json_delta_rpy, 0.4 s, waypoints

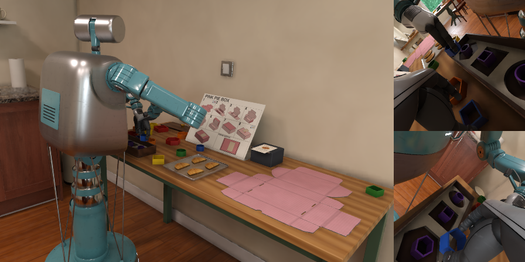R 294 -52 80, 0 1 -100, 0 100 1, 21, tips 15 21 124, 15 71 125, 7 44 63. L 377 100 47, 0 0 -100, 15 99 0, 35, tips 15 -13 125, 15 -81 126, 6 -44 74. Base. Camera -640 -1313 562, 70 66 -28, 70 -72 4

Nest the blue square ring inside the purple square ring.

{"right": {"position": {"x": -31.8, "y": -13.7, "z": -11.4}, "rotation": {"roll": -0.1, "pitch": 0.3, "yaw": 0.0}, "grip": 0.07, "thumb": {"thumb_x": 1.0, "thumb_y": 13.1, "thumb_z": -2.3}, "index": {"index_x": 1.7, "index_y": -12.9, "index_z": -2.9}, "middle": {"middle_x": 0.0, "middle_y": 0.0, "middle_z": -0.1}}, "left": {"position": {"x": -0.1, "y": 0.0, "z": 0.0}, "thumb": {"thumb_x": 0.0, "thumb_y": 0.7, "thumb_z": 0.0}, "middle": {"middle_x": -0.1, "middle_y": 0.0, "middle_z": -0.5}}, "base": {"forward": 0.0, "left": -0.2, "turn_left": 0.0}}
